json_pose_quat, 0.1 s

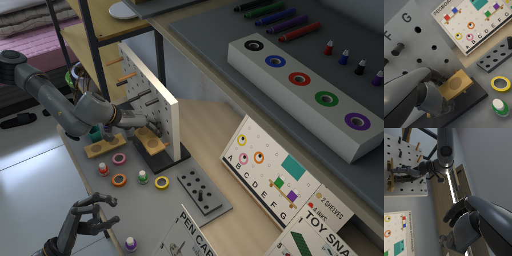R 487 -261 180, 98 -22 -1, 15 62 77, 27, tips 17 25 123, 26 69 125, 6 68 125, -13 40 67. L 643 -10 108, 5 2 -100, -99 -10 -5, 52, tips 18 -41 122, 29 -110 122, 6 -108 124, -13 -40 66. Camera 476 -727 921, 30 62 -73, 90 -44 0
{"right": {"position": [0.487, -0.261, 0.180], "rotation": [0.667, 0.371, 0.606, 0.225], "gripper": 0.027, "thumb": [0.017, 0.025, 0.123], "index": [0.026, 0.069, 0.125], "middle": [0.006, 0.068, 0.125], "ring": [-0.013, 0.040, 0.067]}, "left": {"position": [0.643, -0.010, 0.108], "rotation": [0.023, -0.740, 0.672, -0.013], "gripper": 0.052, "thumb": [0.018, -0.041, 0.122], "index": [0.029, -0.110, 0.122], "middle": [0.006, -0.108, 0.124], "ring": [-0.013, -0.040, 0.066]}}

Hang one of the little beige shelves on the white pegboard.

{"right": {"thumb": [0.017, 0.024, 0.123], "ring": [-0.013, 0.040, 0.066]}, "left": {"position": [0.644, -0.010, 0.113], "gripper": 0.054, "thumb": [0.018, -0.039, 0.122], "index": [0.029, -0.111, 0.121], "middle": [0.006, -0.107, 0.124]}}
